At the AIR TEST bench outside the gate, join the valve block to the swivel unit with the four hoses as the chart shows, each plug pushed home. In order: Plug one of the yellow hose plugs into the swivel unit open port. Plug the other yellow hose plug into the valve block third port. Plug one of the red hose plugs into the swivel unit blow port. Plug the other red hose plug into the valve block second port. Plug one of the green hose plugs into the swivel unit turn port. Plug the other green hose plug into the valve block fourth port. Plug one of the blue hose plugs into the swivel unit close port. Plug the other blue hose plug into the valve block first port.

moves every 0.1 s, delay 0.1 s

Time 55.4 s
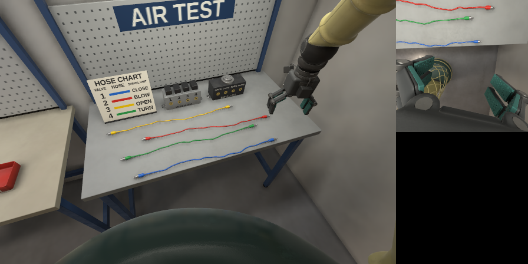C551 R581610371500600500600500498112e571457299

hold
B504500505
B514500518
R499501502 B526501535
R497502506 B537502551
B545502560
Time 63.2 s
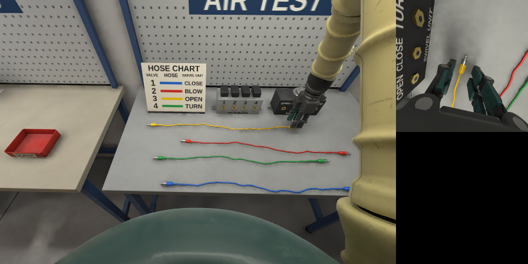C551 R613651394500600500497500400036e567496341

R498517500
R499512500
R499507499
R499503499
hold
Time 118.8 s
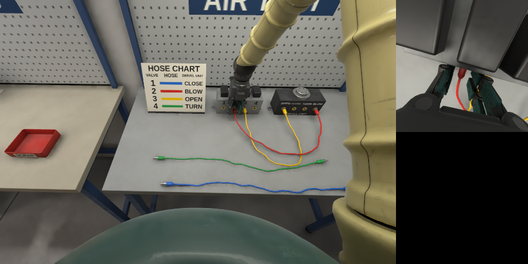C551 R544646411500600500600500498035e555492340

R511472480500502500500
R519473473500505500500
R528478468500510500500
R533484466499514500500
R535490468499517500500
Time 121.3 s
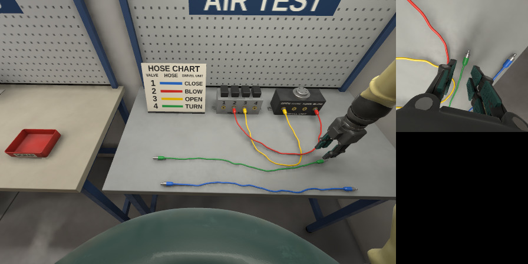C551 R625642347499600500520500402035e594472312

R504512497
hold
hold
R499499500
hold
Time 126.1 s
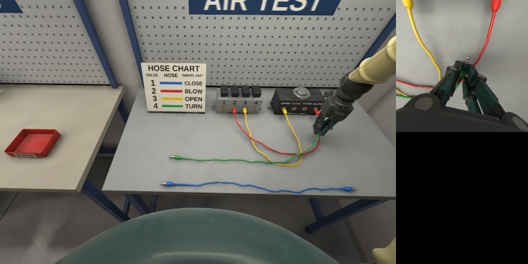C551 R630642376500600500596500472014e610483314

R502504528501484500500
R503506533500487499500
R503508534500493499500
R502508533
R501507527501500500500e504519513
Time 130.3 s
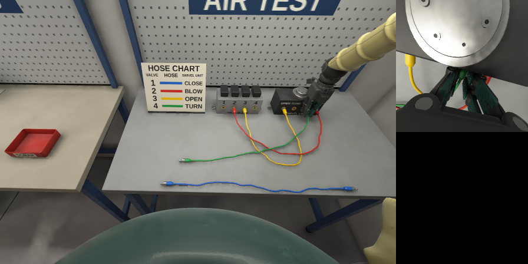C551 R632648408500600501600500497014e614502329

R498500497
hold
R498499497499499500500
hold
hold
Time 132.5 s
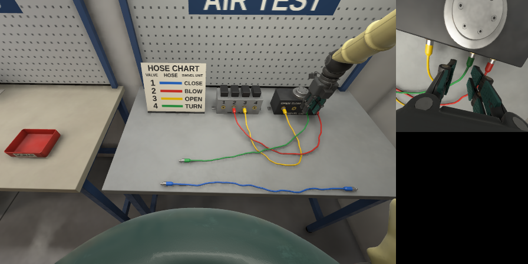C551 R626637402500600500600500497035e611492323

R456483474500491500500
R454489475499488500500
R453492477499486501500
R452494478499484501500
R451494478499482500500
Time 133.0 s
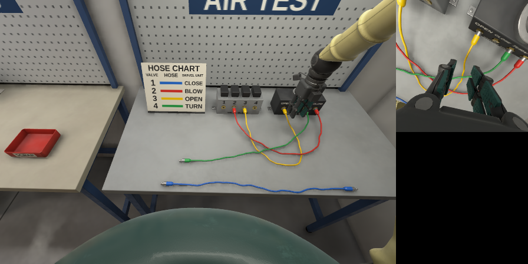C551 R602630389500600501598500518035e600478315

R451495480500481500500
R452497482500481501500e488490495
R454499482499481501500
R457500483499481500500
R457501484500481500500
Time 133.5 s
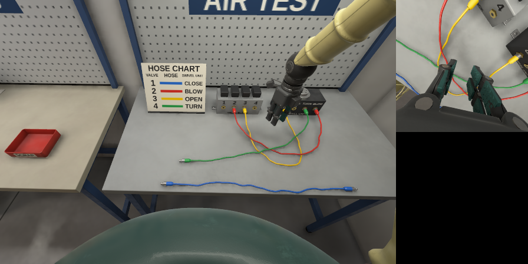C551 R577628379500600500586500551035e590471313

R457501484500481501500
R458501483499481501500
R459501483499481501500e488497501
R458501483500482501500
R457501484500481500500
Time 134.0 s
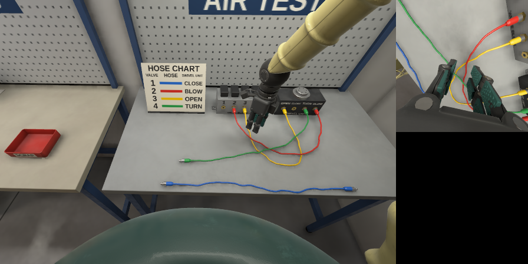C551 R554629370500600500563500578035e581468313

R456501484500481500500
R455503484500481501500e483501505
R453504483500481501500
R451504483499482501500
R450505482499482500500
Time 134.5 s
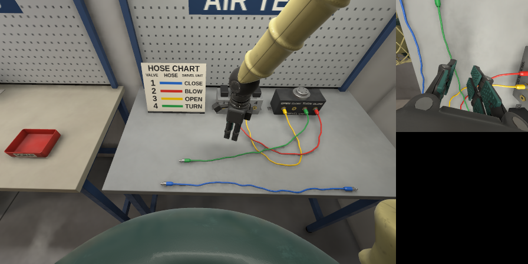C551 R533630362500600500535500594035e568467315

R450507482500483500500
R451510482500485501500
R452512482500487501500
R453514484500490501500
R455516486500493501500
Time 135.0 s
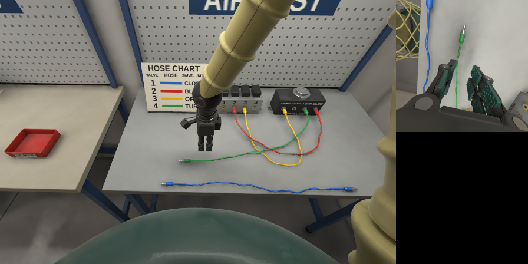C551 R503636351501600500504500600035e548470319

R464518489
R476518493
R488515496500500501500
R495511499
R498506500
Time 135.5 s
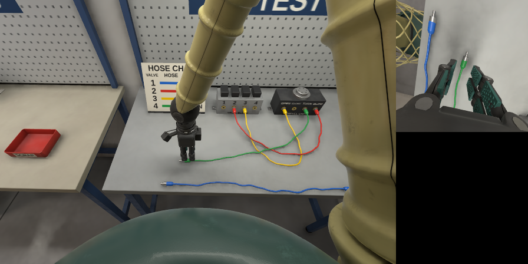C551 R489644347500600500499500600035e530475322

hold
hold
hold
R500502500
R500505501
R500510501
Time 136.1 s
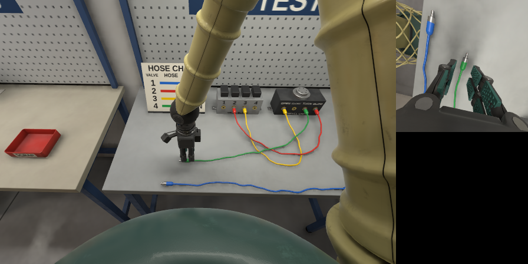C551 R489646347500600500499500600035e528477323

R500515501
R500518501
R500519501
R500518501
R499517500
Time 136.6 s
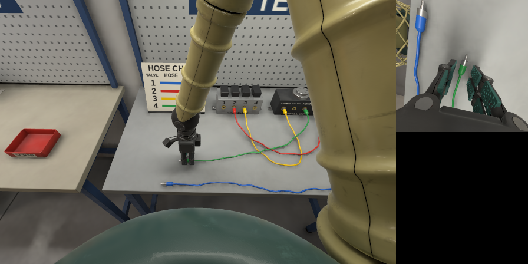C551 R489655348500600500499500600035e523482327

R499511500
R500506501
R501503500
R500502500500500500490
R500502500500500500490
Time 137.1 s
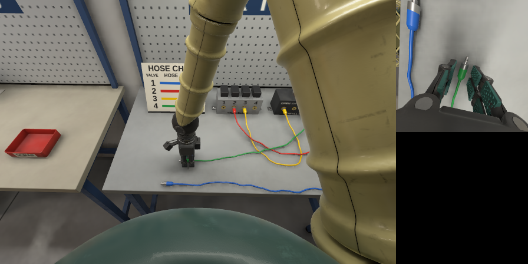C551 R489659348500600500499500600034e519486329

R500502500500500500476
hold
hold
hold
hold
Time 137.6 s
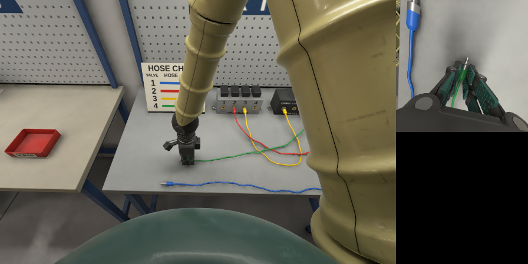C551 R489659348500600500499500600015e519486329

hold
R501499500
R502496500
R504489501
R507482501
R513477502500502500500
R520475503500505500500
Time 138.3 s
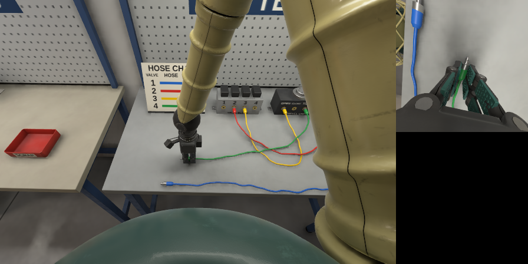C551 R491654348500600500499500600015e523483327

R527475505500510500500
R532477507500514500500
R533482507499517499500e534487492
R532487507499518499500
R530489509500518499500
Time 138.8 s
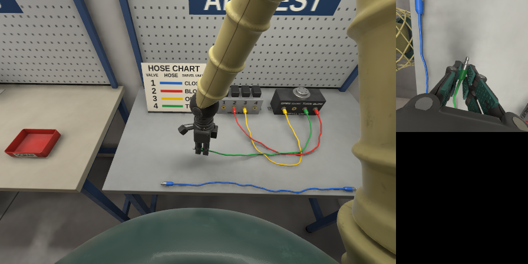C551 R505642351500600500520500598015e540473322

R528490509500518500500
R527492508500518500500
R526494508500518499500
R525494508500518499500
R524494508500518499500
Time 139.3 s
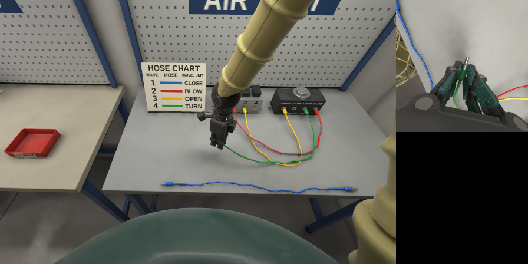C551 R520637356500600500551500586015e551469318

R525495509500518500500
R525496510500517500500
R524497511500517499500
R523498512500518499500
R522499512500518499500
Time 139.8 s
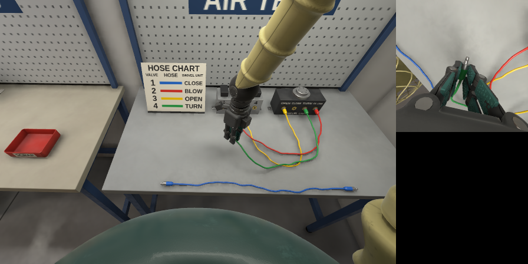C551 R533635360500600499574501567015e557468316

R524500512500518500500
R525501513501518500500
R526501515501517499500
R526503517500517499500
R526504518500518500500
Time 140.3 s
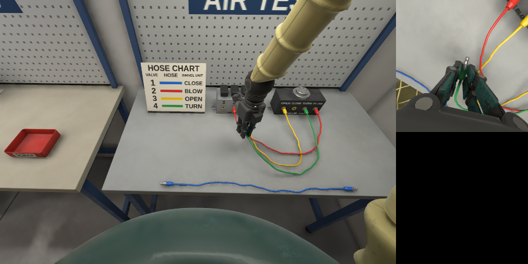C551 R547635368500600500594500535015e562469318

R527506521500518500500
R528508524500517499500
R525509527500515499500
R521510531501512500500
R519512533501507500500
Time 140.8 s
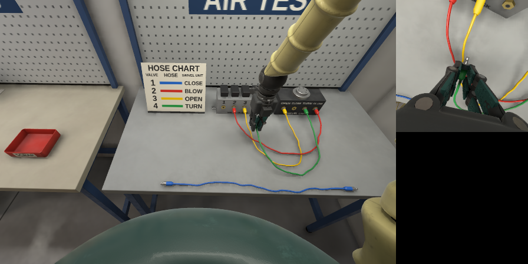C551 R562639380500600499600500504015e568475324

R517514534
R511514534
R506514531
R503511526
R501508520
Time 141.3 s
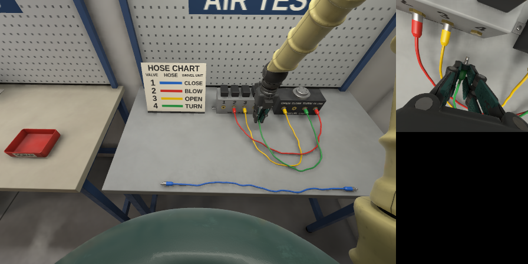C551 R570646398500600499600500497015e572486334

R500504513
R500502508
R500501504
hold
hold
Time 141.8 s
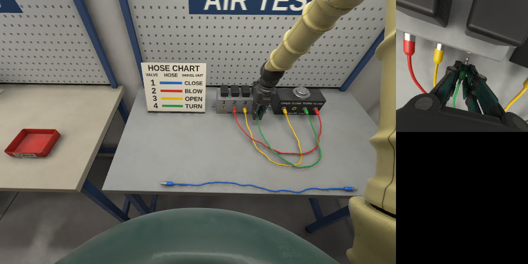C551 R570649405500600500600500498015e573491337

hold
R499498502
R499498504
R499498505
R499499504
R499500504
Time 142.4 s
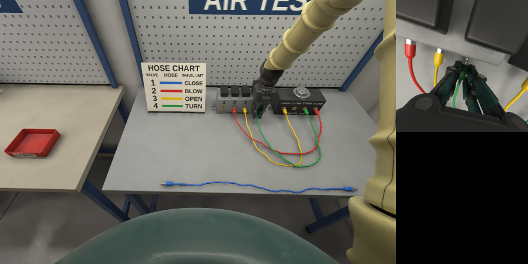C551 R570648406500600500600500498015e572491338

R500500503
R500500503
R499500504
R498501505
R498500505
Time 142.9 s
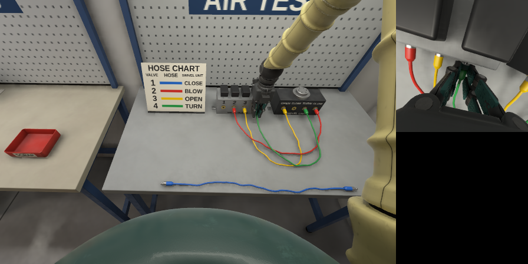C551 R570648408500600500600500497015e572492338

hold
hold
hold
R499501503
R499501504
R499501506
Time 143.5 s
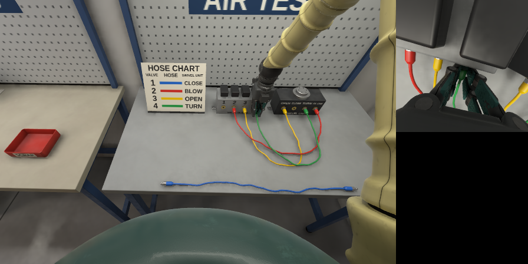C551 R570648409500600500600500497015e572493339

R499501508
R498501509
R498501510
R498501509
R499501510502499500500
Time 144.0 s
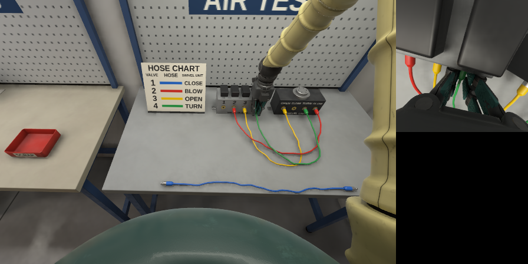C551 R570648411500600499600500497015e572494340

R499501511503499500500
hold
R499501512
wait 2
R499501509
R498501507
R498501504
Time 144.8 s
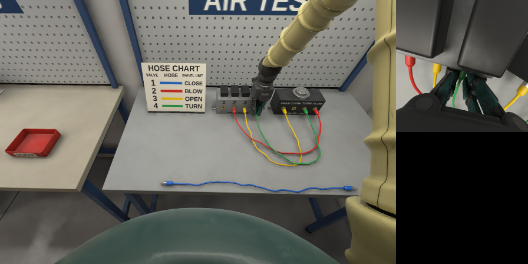C551 R570648411500600499600500497015e572494340

R498501502
R498500501501500501500
R498500500
R498500500500499500500
hold
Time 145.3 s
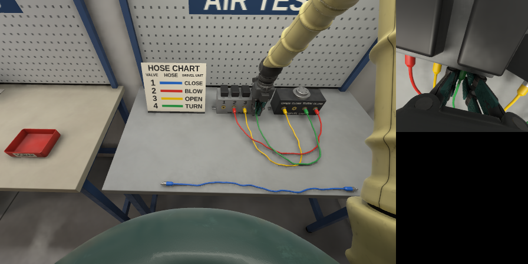C551 R570648410500600500600500497015e572493339

hold
R498500498
R499500496
hold
hold
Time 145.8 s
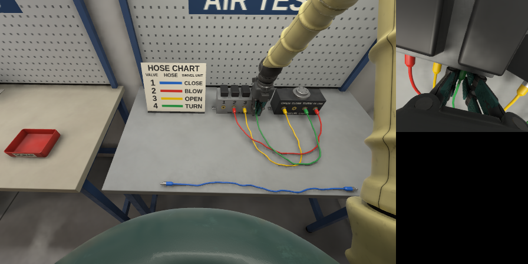C551 R570648410500600501600500497015e571493338

R498500498
R498500499499500500520
hold
hold
R500500500
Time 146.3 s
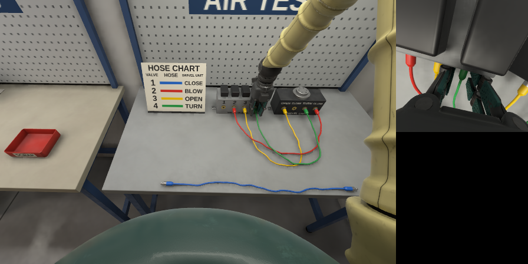C551 R570648410501600500600499497034e571493339

hold
hold
hold
R500496499
R500490498
R501482494
